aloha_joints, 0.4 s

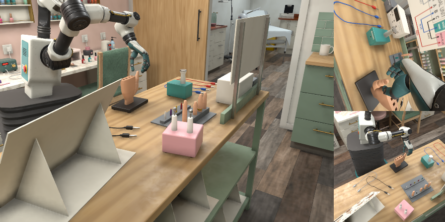R joints 14 131 111 -84 80 -125, 371 -416 171, -34 -16 -93, 74 -65 -16, 34, tips 15 22 124, 21 71 126, 4 72 126, -12 72 122, -28 74 109. Torso joints 203. Base. Camera -360 -1590 503, 57 73 -38, 79 -61 1
[0.242, 2.279, 1.931, -1.468, 1.401, -2.184, 0.35, 0.015, 0.022, 0.124, 0.021, 0.071, 0.126, 0.004, 0.072, 0.126, -0.012, 0.072, 0.122, -0.028, 0.074, 0.109, 0.203, 0.000, 0.000, 0.000]

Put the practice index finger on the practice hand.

[0.158, 2.281, 1.700, -1.435, 1.301, -2.268, 0.35, 0.015, 0.023, 0.124, 0.021, 0.072, 0.126, 0.004, 0.072, 0.126, -0.012, 0.072, 0.122, -0.028, 0.074, 0.109, 0.203, 0.000, 0.000, 0.000]
